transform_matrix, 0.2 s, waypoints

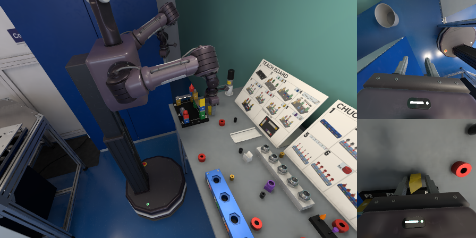R 493 -19 24, -1 0 -100, 3 -100 0, 46. L 323 534 142, -1 0 -100, -43 -90 0, 46. Base. Camera 180 -795 707, 10 74 -66, 97 -22 -11
right matrix: 0.999 0.034 -0.010 0.493 0.034 -0.999 -0.003 -0.019 -0.010 0.003 -1.000 0.024; gripper: 0.046
left matrix: 0.901 -0.434 -0.011 0.323 -0.434 -0.901 0.000 0.534 -0.010 0.005 -1.000 0.142; gripper: 0.046
base: 0.000 0.000 0.000

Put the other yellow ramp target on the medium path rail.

right matrix: 0.999 0.035 -0.009 0.493 0.035 -0.999 -0.002 -0.020 -0.009 0.001 -1.000 0.017
left matrix: 0.901 -0.434 -0.011 0.322 -0.434 -0.901 0.001 0.534 -0.010 0.004 -1.000 0.142
